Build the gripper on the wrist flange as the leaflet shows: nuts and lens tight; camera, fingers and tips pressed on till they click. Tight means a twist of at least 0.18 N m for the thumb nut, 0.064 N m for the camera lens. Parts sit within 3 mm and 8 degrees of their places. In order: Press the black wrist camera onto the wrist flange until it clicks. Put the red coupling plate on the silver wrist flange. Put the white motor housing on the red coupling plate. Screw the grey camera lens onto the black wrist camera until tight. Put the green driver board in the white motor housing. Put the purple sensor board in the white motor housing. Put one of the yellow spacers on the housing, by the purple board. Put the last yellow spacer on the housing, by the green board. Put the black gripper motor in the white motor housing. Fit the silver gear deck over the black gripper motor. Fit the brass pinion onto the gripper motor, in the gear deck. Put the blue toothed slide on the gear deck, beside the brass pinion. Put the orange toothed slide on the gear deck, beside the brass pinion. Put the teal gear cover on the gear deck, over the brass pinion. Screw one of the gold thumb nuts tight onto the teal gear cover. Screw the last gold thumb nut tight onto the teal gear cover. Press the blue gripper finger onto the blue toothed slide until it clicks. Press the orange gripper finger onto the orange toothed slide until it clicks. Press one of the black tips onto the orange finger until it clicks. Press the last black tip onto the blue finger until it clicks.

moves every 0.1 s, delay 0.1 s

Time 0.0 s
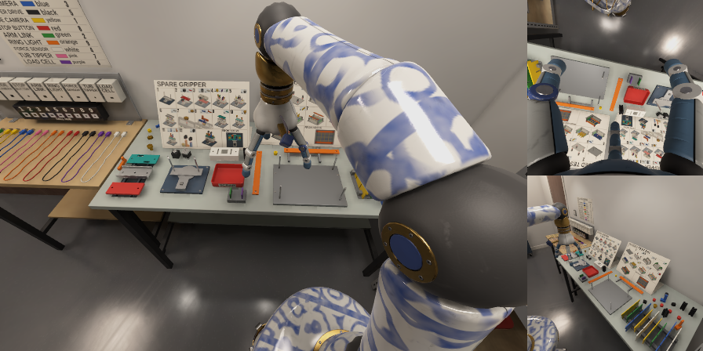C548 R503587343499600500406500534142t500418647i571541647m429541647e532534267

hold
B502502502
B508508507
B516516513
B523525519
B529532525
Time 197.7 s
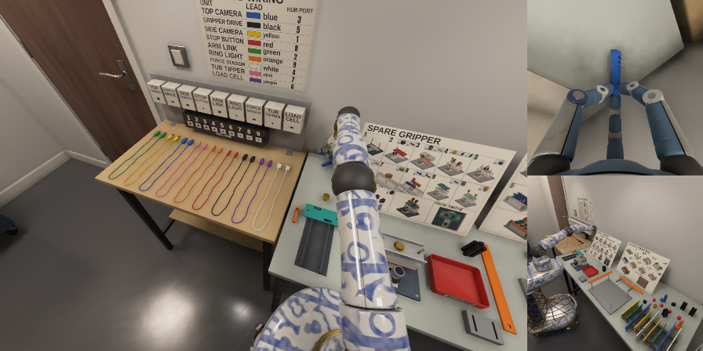C548 R576662419509597522509477597008t500489647i511507648m490506648e549593327

Rt500505497i493494496m506496497
Rm507496497
Rt500506497i493494496m508495496
R500499500
R500494500
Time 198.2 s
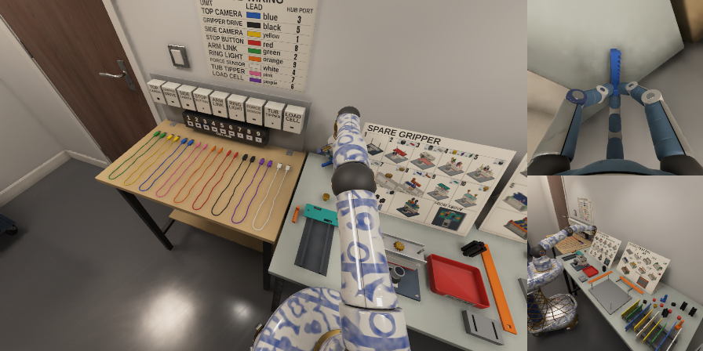C548 R576662419509597522509477597006t500489647i511506648m492504648e549593327

R500488499
R500479498
R500475497
R500482498
hold
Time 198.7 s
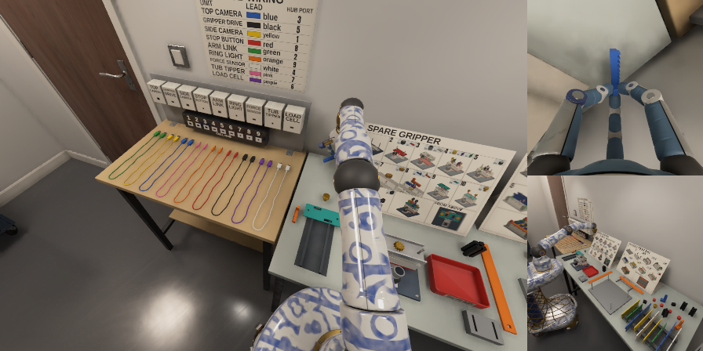C548 R576653418509597523509477597006t500489647i511505648m492504647e549589326

hold
hold
R488493491
R477486481
R471477472e466453478
R472472470
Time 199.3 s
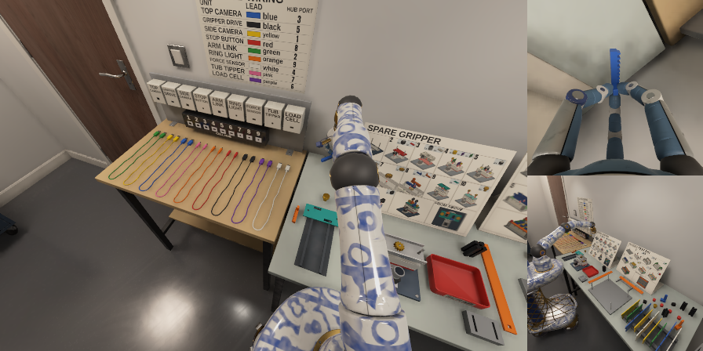C548 R571650415509597523509476597006t500489647i511505648m492504647e543580322

R474468469
R477466466499502501500
R485469462498504501500
R494474457497507501500
R505482454497510501500
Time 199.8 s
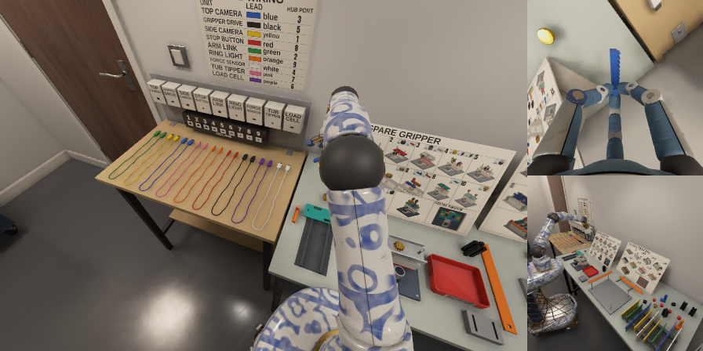C548 R558634397509597523511476597006t500489647i511505648m492504647e531557305

R514489453497512501500
R520495453497513501500
R523498454497513501500e501483474
R525499454497514500500e502486475
R525499454497514500500
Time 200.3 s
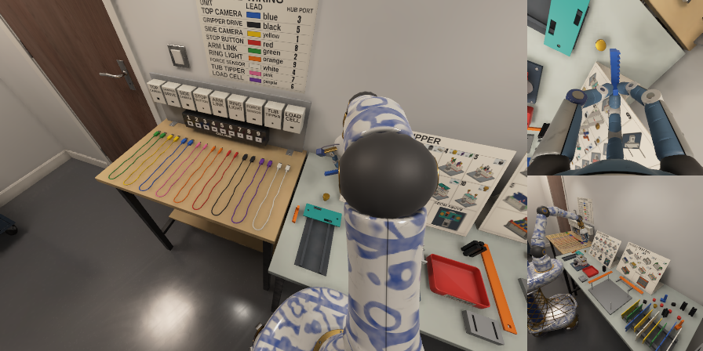C548 R565628371511598517532480593006t500489647i511505648m492504647e530543287

R525499454497514500500
R525500455497514500500
R525500455497514500500
R525499454497514499500
R525499454497514499500
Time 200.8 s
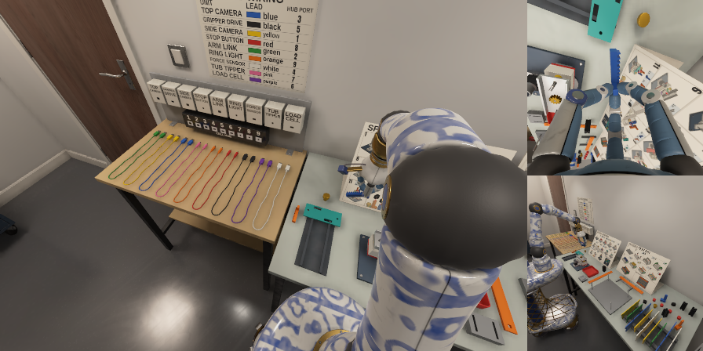C548 R578628346514598511554483582006t500489647i511505648m492504647e536535272

R525499454497514499500
R526499455498514499500
R526500454498513499500
R525504454498511499500
R524508457498508498500
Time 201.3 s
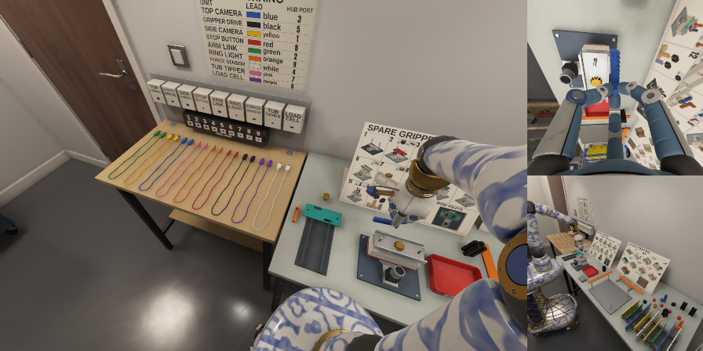C548 R591628321516599504573485567006t500489647i511505648m492504647e547531253

R519515467498505499500
R512521479499503499500
R506515490
hold
hold
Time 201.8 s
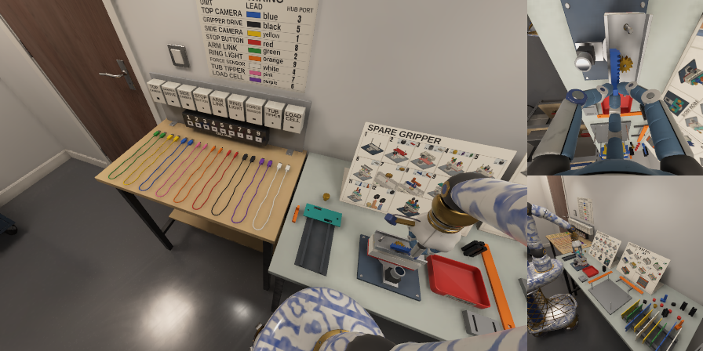C548 R599636306518598501578485561006t500489647i511505648m492504647e552531246

hold
hold
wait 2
R501501500500500502500
R502502501500499504500
R501502502
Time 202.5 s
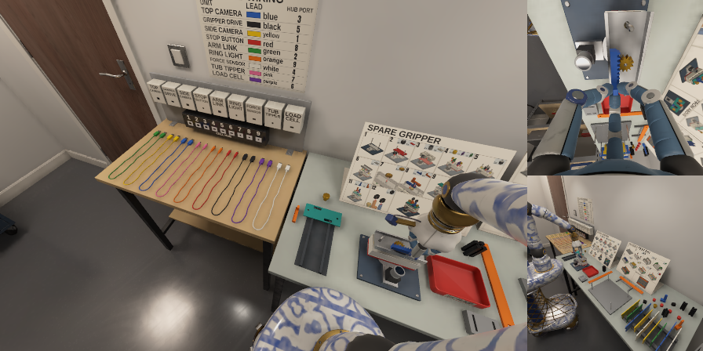C548 R599636306517599501578486561006t500489647i511505648m492504647e551531247

R500502501
R500503499
R500504499
R500505500
R500505500
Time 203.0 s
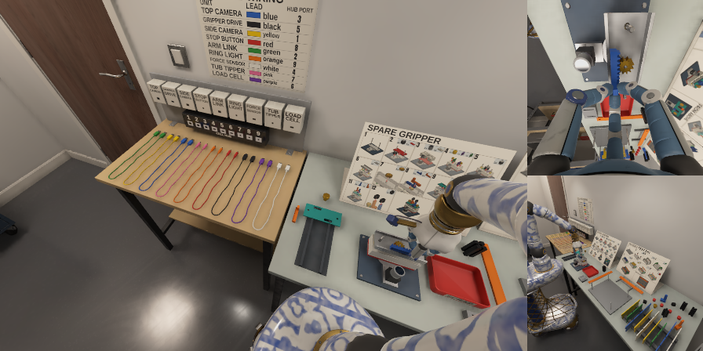C548 R599638306515599501578488562006t500489647i511505648m492504647e549531251

R500503500
R500501500501500500500
hold
hold
hold
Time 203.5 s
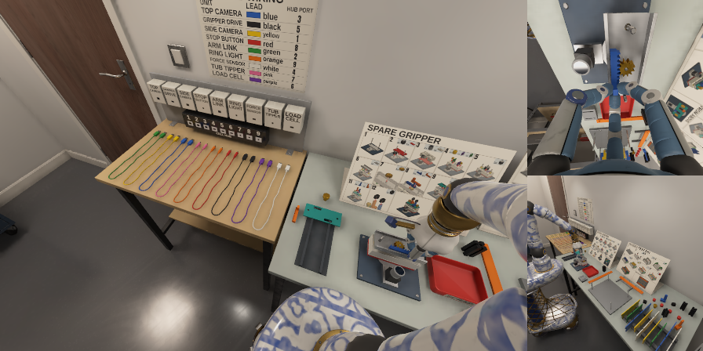C548 R599639306515599502578487562006t500489647i511505648m492504647e549531252

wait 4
R499503500
R500505500
R500503500
hold
hold
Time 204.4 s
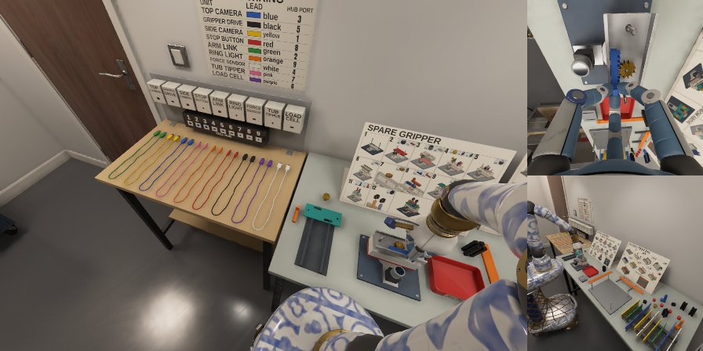C548 R599641306515599502578487561006t500489647i511505648m492504647e548531254

R499500501
hold
R499500500
hold
hold
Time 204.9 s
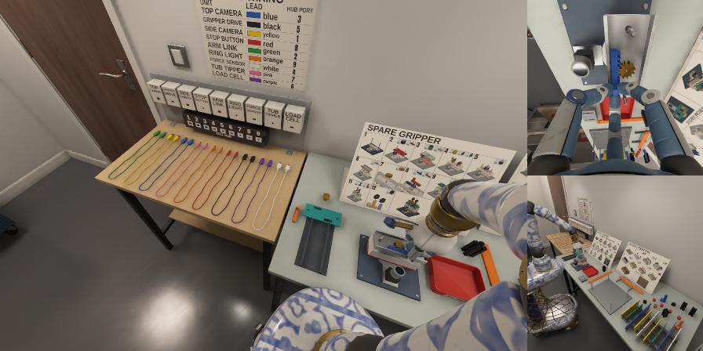C548 R599641306515599502578487562006t500489647i511505648m492504647e548531253

hold
Rt500501500i499500500m501500500
Rt500499500i499500500m501500500
Ri501500500m499500500
Rt500499499i501500499m499501499
Rt500498499i502501499m498501499
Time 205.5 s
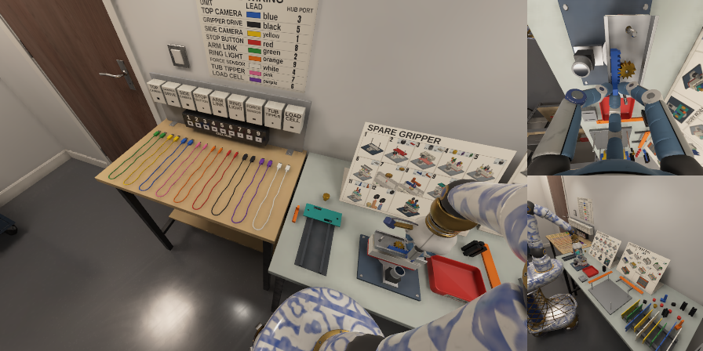C548 R599641306515599502578487562008t500487647i511506648m491505648e548531253

Rt500497500i503501500m497502500
Rt500495500i504502500m494504500
Rt500498500i502502499
Rm497502500
hold
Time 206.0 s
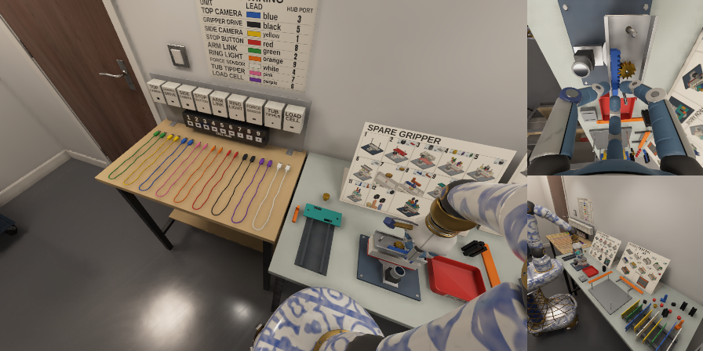C548 R599641306515599502578487562018t500483647i515508647m486508647e548531253

R500498500
R500495500
R500491500i499500500
R500488500e511499484
R500489500e511500486
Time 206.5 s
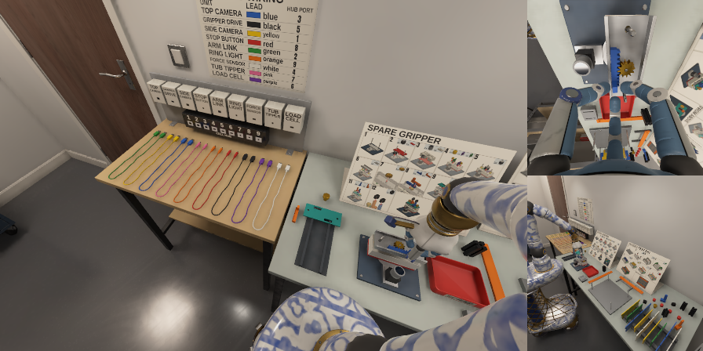C548 R599639306515599502578487562018t500483647i515509647m485508647e550531250

Re506500494
R500499500
hold
hold
R488494509t500497500i503501500m497502500
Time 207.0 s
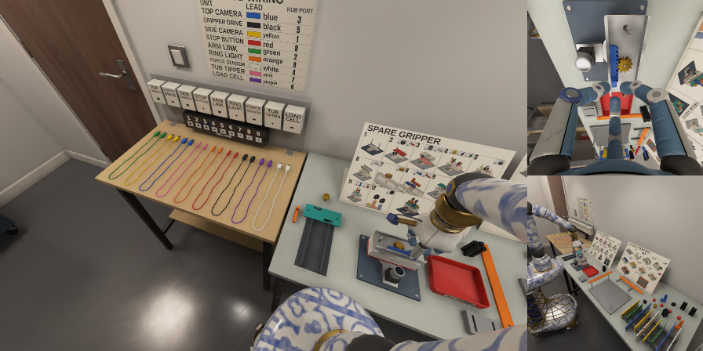C548 R599636306515599502578487562018t500483647i514509647m485508647e553531246

R475489518499498501500
R465490524499495501500
R460494529499493502500
R458498530499491503500
R458499530498489503500
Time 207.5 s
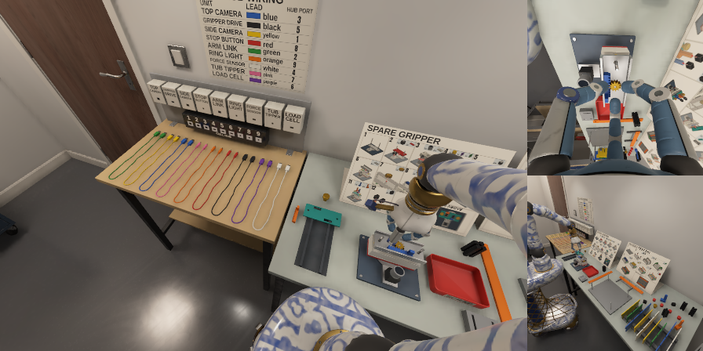C548 R585632316514599501574489566024t500480647i517510647m482510647e550531249

R458500530498488504500
R458501531499488504500
R458503530499489504500
R458505530500489504500e473508525
R459511529500489504500
